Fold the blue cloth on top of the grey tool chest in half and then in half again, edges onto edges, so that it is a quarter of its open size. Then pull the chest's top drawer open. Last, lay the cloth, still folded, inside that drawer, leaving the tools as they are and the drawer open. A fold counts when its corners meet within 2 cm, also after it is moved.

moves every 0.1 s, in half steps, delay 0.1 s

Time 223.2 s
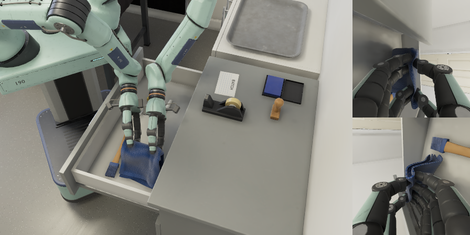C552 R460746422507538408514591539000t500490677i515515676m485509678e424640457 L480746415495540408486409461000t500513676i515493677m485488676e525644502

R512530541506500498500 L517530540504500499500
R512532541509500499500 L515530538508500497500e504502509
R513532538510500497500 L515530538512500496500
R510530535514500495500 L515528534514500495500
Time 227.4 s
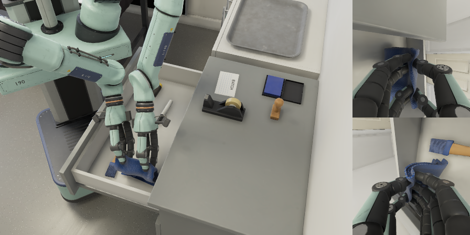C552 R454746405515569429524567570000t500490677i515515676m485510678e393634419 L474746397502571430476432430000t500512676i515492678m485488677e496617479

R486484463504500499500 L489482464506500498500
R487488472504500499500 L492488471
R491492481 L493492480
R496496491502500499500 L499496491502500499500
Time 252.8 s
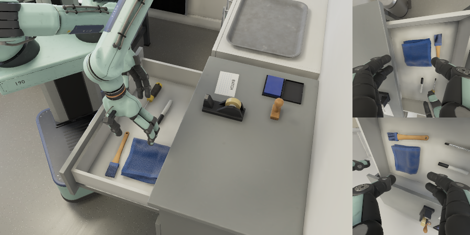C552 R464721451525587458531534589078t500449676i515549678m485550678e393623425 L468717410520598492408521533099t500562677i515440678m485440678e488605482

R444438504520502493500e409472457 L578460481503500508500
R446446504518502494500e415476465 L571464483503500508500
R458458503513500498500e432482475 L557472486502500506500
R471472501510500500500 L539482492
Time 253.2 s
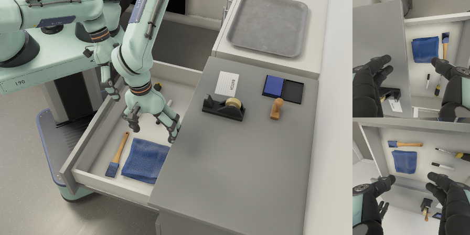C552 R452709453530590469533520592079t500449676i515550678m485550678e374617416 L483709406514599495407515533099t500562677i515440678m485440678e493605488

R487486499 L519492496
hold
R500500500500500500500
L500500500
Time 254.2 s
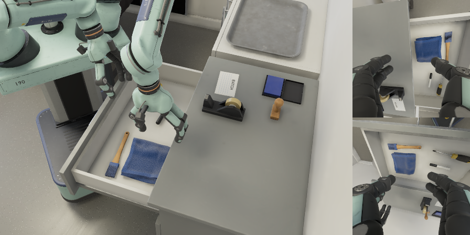C552 R450706453530591472533517593079t500449676i515550678m485550678e368615414 L487707405513599495407514533099t500562677i515440678m485440678e495605489

done
